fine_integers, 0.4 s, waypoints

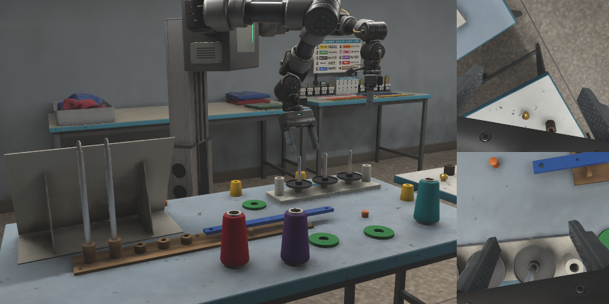R 401 -229 185, 34 -30 -89, -66 -75 0, 80. L 573 263 273, 0 0 -100, 0 100 0, 110. Camera 649 -1589 485, -34 91 -22, 94 35 -2
40079,-22901,18518,27173,-10295,6556,7988,57302,26315,27300,5,-31406,4,11000

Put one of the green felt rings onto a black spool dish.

40760,-30024,15445,28334,-7904,6848,7988,57301,26283,27320,28,-31407,-4,11000
